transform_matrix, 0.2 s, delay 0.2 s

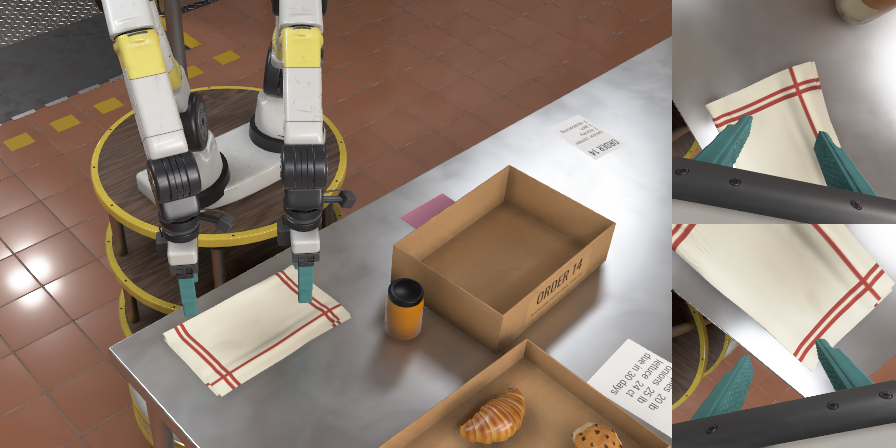R 405 -346 83, 2 0 -100, 83 -56 2, 75. L 511 -172 87, -2 0 -100, 83 -56 -2, 75. Camera 1466 -942 1281, -57 50 -65, 65 76 1
right matrix: 0.563 0.826 0.023 0.405 0.826 -0.563 0.005 -0.346 0.016 0.016 -1.000 0.083; gripper: 0.075
left matrix: 0.565 0.825 -0.021 0.511 0.825 -0.565 0.000 -0.172 -0.012 -0.017 -1.000 0.087; gripper: 0.075

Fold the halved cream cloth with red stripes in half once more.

right matrix: 0.783 0.617 0.076 0.402 0.618 -0.786 0.011 -0.325 0.067 0.038 -0.997 0.086
left matrix: 0.786 0.617 -0.048 0.539 0.617 -0.787 -0.005 -0.193 -0.041 -0.026 -0.999 0.088
